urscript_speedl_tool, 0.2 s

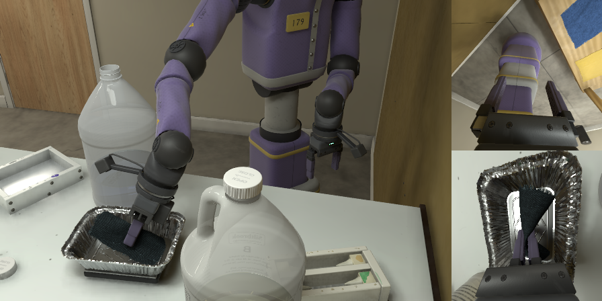R -176 516 589, -46 87 -20, 8 27 96, 5. L 229 596 922, 0 100 0, -88 0 -48, 68. Camera 1428, -1 50 86, 100 2 0

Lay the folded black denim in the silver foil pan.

speedl(in_tool([0.001, 0.002, -0.003, 0.00, 0.00, 0.00]), a=5) # right
rq_move(231) # right
speedl(in_tool([0.000, 0.000, 0.000, 0.00, 0.00, 0.00]), a=5) # left
rq_move(0) # left
